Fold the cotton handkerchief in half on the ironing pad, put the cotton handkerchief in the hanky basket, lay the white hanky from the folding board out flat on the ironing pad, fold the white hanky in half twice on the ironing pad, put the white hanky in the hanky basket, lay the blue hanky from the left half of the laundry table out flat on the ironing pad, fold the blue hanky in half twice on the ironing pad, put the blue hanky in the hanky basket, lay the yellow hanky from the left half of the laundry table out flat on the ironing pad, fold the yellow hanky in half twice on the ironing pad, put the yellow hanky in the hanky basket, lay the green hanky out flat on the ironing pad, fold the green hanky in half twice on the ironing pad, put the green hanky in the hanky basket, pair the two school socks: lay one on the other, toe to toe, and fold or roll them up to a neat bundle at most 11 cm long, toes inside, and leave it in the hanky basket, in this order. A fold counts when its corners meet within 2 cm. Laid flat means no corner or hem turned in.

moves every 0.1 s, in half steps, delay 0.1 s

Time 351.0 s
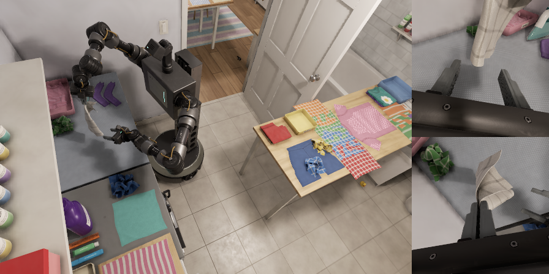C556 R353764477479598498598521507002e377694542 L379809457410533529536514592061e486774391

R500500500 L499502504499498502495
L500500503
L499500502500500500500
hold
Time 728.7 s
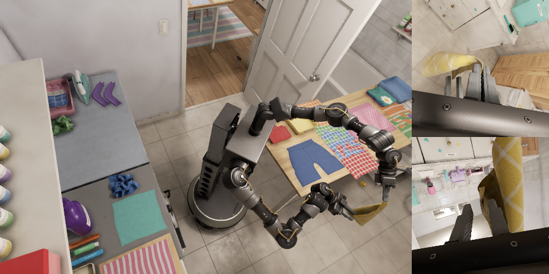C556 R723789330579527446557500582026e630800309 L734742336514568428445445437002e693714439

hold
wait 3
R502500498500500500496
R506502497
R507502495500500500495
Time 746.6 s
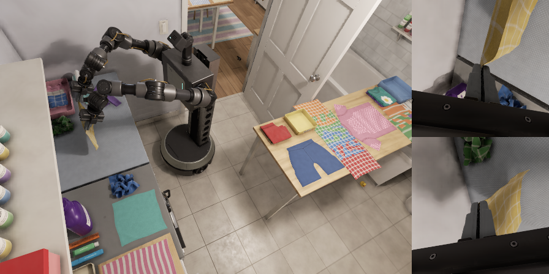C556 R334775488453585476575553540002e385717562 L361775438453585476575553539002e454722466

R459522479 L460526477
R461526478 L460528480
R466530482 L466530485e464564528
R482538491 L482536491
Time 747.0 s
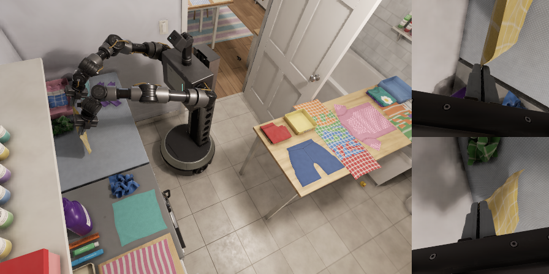C556 R327780484453585476575553540002e386723556 L353780433453585476575552539002e446734473

R500544503 L499544494
R520538513497500500500 L521542506
R534530521 L538530516500500503500
R542520524497498500500 L545514524
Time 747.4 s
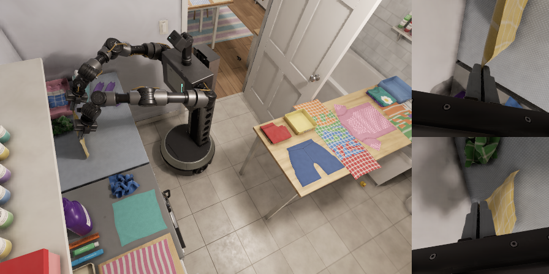C556 R326788484453585475575553539002e383727557 L352789432453585476575553539002e446737470

R546514525 L546510525500502503500e551470433
R546512525497500500500 L547512523502502501500
R543516525 L545514524
R543516525498498499500e490488530 L545516524502502501500
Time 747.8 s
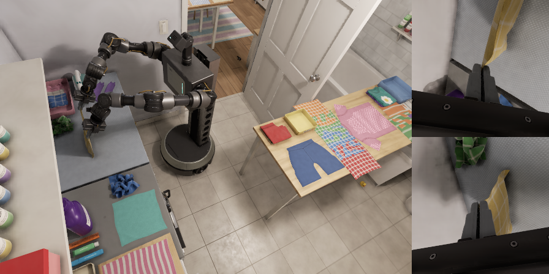C556 R335792489452584473574555539002e378725567 L362792437451584476574555539002e458729455

R543518525498498499500 L545518524
R545518524 L546518522
R545522524500500500500 L546522522502500501500
R541526521 L541526521
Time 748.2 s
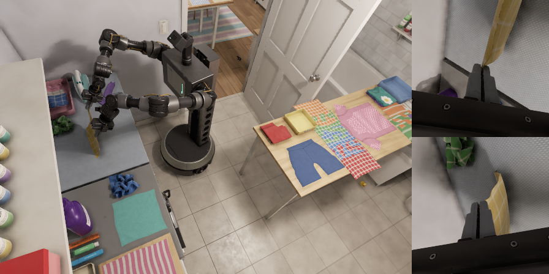C556 R345796494453583471574555538002e376724573 L372796443450583477574555538002e467727445

R539530522497500500500 L540530520
R537532521e498496509 L537532521500502500500
R537532521e502496501 L537534521
R537532521500498500500 L537532521502500501500
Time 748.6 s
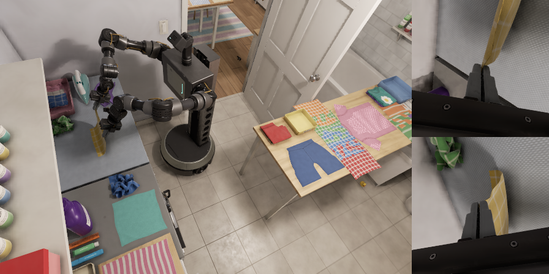C556 R352802498452583470574556538002e375724575 L379801446449583477573556538002e470728441

R535534519 L538534519502500501500
R535536519 L535536519
R534534518 L532536517e508508489
R532538517500500500500 L532538517500500500500e506510489
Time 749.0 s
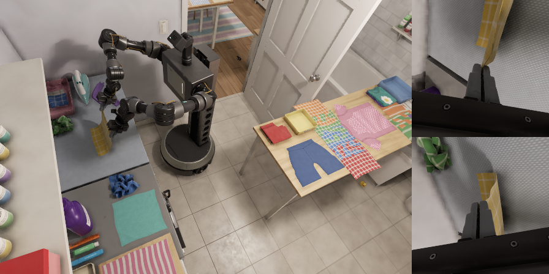C556 R360808502452582469573556538002e374726574 L387808450448582478573557538002e473730437

R531540516 L531540516e504516488
R531542516 L531542516500502500500e501520488
R528542516 L529542515e503518490
R528542516497500500500 L529542515
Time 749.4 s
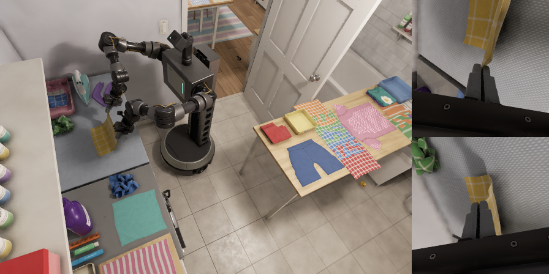C556 R366817505452582469573557538002e373729572 L393817454447582478573557538002e473733435

R528542516 L528542516502500501500
R530540517 L528540516
R532540517500498500500e505518476 L531540516
R532538517e507516475 L534540515
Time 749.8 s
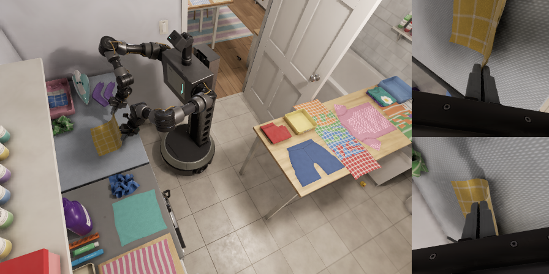C556 R372825508452582468573557537002e373734568 L399825457447582479573557538002e473738433

R532538517 L534538518499500502500
R532538517 L534538518
R534538518497500500500 L532538517500502503500
R534536518 L532536517
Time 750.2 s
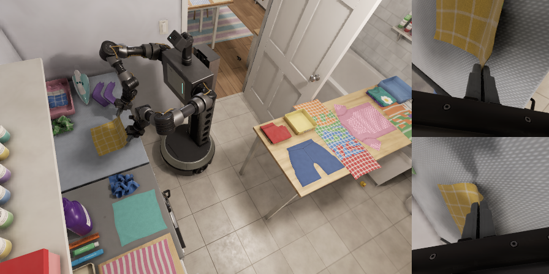C556 R379833512452582468573557538002e374738562 L406833460446582479572558538002e472743432

R534536518 L534536518
R532532517500498500500e527510458 L534532518e494518501
R530528517499498502500e535496454 L530528517502500501500e493516502
R522518514e527498465 L523520513
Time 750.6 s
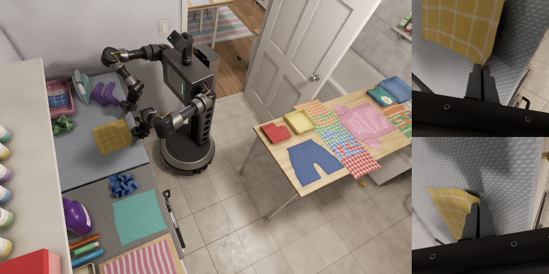C556 R386841515452581466572558538002e379742553 L413841464445581480572558538002e471749431

R516512509e518504476 L517514508
R508506506 L508506503499502502500
R503504502
L502500501500500500500
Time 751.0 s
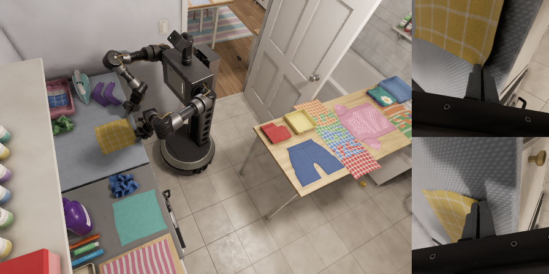C556 R389844517452581465572559538002e382743549 L416844466444581481572559538002e471750431

hold
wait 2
E499504
E499512
E500518
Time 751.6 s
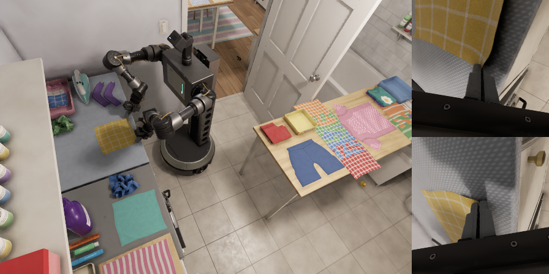C556 R389844517452581466572559538002e382743549 L416844466444581481572559538002e471750431

E500516
hold
hold
hold
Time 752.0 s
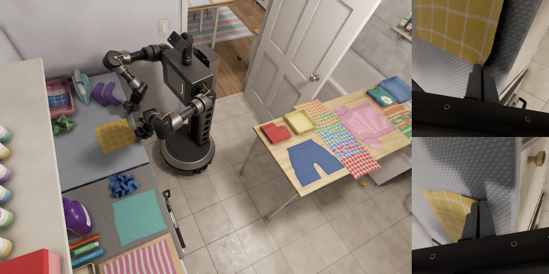C556 R389844517452581466572559538002e382743549 L416844466444581481572559538002e471750431

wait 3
R499500502498500499515 L501500498500500500514
R499500502498500499510 L500500497500500500510
hold
R500498503 L501498498
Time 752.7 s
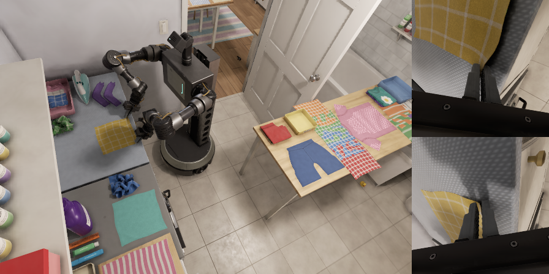C556 R389844517453581465572559537012e381743550 L416844465444581481572559538012e472750430

R499496512 L509498494
R497494520 L517494488
R496490529 L521490478
R492486531500500500510 L521486476500500500510
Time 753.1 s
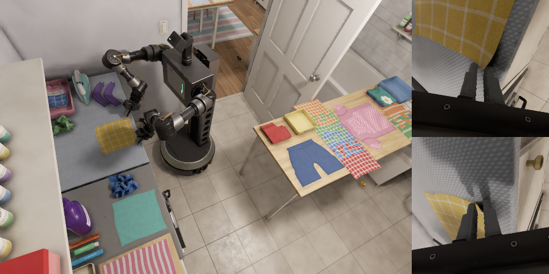C556 R389843520453581465572558537012e381742551 L418843464444581481572559538012e473750429

R487484520504500495500 L511484478502500494500
R485482506508500489526 L498480486505500486526
R480474500512500481500 L485472486510500480500
R475468496514500475520 L481468486514500475524
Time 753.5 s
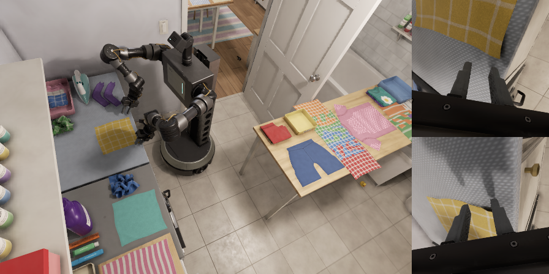C556 R386839523457584468575553539038e376739559 L420839460449584483575553539036e479747426

R473468490513500472500 L476468482515500474500
R468468483513500472509 L467470480513500472509e490466517
R462476474515500474500 L457474480512500474500e471474528
R454482468515500476507 L449480481511500476507e460484533
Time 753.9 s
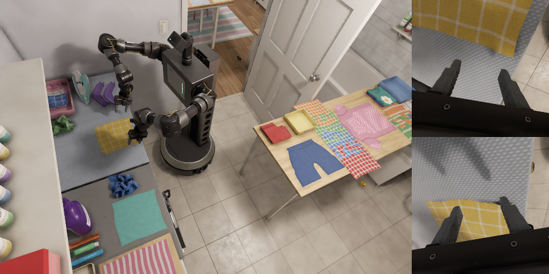C556 R380833521473594477583534544061e369735577 L414833456466594491583534543061e480740427

R454486465513500480500 L447486480510498477500e455492536
R454486465512502481500 L447488480510498477500
R458486469513502482500 L450488483508500479500
R463488472512500484508 L456488485506500482508
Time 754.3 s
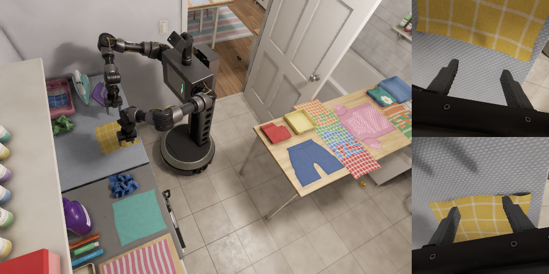C556 R370830514488598486587517546068e368735578 L403830452482598498587516546068e471738435

R473492480508500489500 L467490487505500486500
R481494486503500492500 L478494493503498492500
L488496496
R498498499501500498500 L497498500498500499500
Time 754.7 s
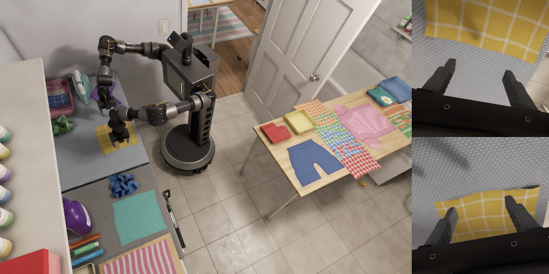C556 R365828510496600491588507546076e370735574 L396828450491600502588507547076e462739443

hold
hold
hold
R501508496 L498508503501500498500
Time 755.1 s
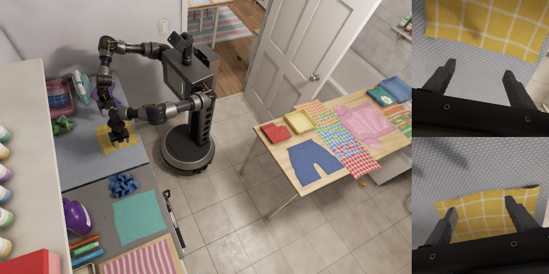C556 R365828510497600492588507547076e370736573 L396828450492600501588507546076e461739444

R502516491503502500500 L494516508500500497500
R503528490506502499500e509512472 L489528514499500494500
R504534488507502498500 L485534516499502494500
R505536486505500496500 L484538518499502494500
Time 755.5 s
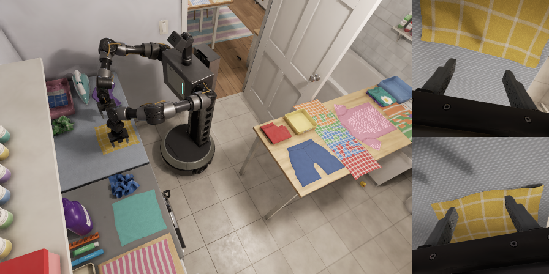C556 R365833508497600495589505546076e371738568 L394833452495600501589504546076e457742448

R506536485505500496500 L486536519498500493500
R505536484507500498500 L484536521498500493500
R505538486507502498500 L487538518499500494500
R504536491 L492538511
